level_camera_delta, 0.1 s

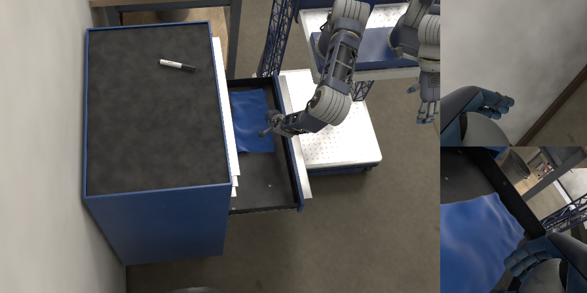R 257 1657 978, -1 100 5, -17 -5 98, 29, tips 12 18 105, 18 60 106, 4 60 105, -11 61 102. L 579 1082 710, 0 100 0, -12 0 99, 81, tips 13 10 103, 18 -89 104, 3 -89 105, -11 -90 102. Camera 1745, 3 88 47, 100 -3 0

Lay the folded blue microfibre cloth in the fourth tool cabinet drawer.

R508517457500503500501t500500500i500500500m500500500r500500500 L500500500500500500500
